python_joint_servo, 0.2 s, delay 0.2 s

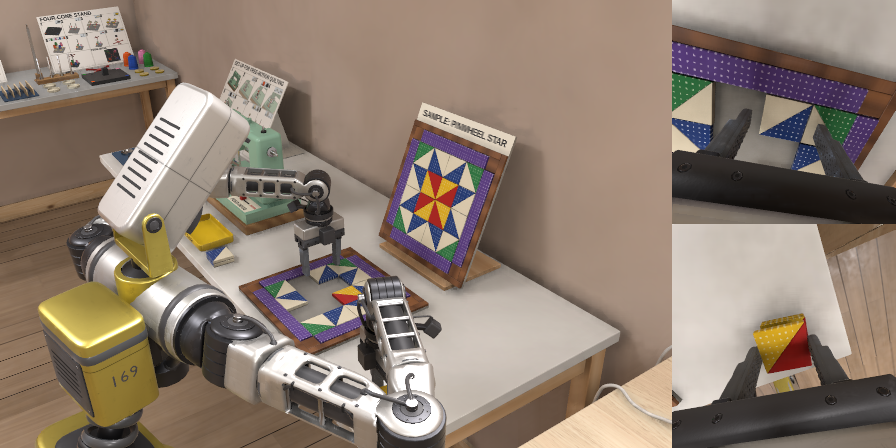R joints 76 82 -73 135 -89 93 76, 300 -296 829, 0 0 -100, -38 -92 0, 55. L joints 95 24 -99 71 -84 85 125, 540 129 819, 0 0 -100, 98 -20 0, 74. Torso joints 276. Base. Camera -389 -931 1658, 60 65 -46, 72 -70 -4
right.servo_j([1.327, 1.426, -1.279, 2.358, -1.559, 1.631, 1.321])
right.gripper.move(0.055)
left.servo_j([1.657, 0.416, -1.724, 1.245, -1.459, 1.490, 2.186])
left.gripper.move(0.074)
torso.move(0.276)
base.move(0.000, 0.000, 0.000)

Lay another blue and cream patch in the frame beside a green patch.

right.servo_j([1.435, 1.141, -1.317, 2.253, -1.530, 1.709, 1.232])
right.gripper.move(0.049)
left.servo_j([1.710, 0.536, -1.741, 1.364, -1.434, 1.505, 2.172])
